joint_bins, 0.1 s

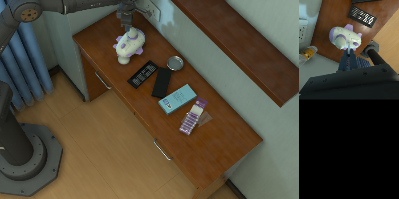R joints 60 51 50 0 79 28, 369 -599 230, 0 0 -100, -100 -3 0, 7. Camera -712 -754 1701, 45 1 -89, 11 -99 4

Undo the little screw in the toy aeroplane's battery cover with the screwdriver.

128 128 128 128 128 169 0
